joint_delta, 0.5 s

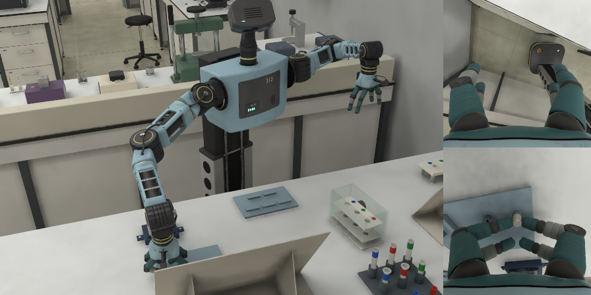R joints 40 72 -43 60 -99 90 -78, 403 -594 15, -12 7 -99, -50 -87 0, 8, tips 19 -12 110, 19 13 110, -19 11 109, -19 -11 109. L joints 97 110 -77 134 -78 106 -64, 279 402 211, 0 0 -100, 0 -100 0, 112, tips 19 66 131, 19 -66 131, -19 -66 131, -19 66 131. Torso joints 758. Base. Camera 1361 -1053 988, -72 50 -48, 59 81 -4

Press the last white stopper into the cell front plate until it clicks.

R500500500500500500500492t500505496i500492493m500494495r500506495 B500500500
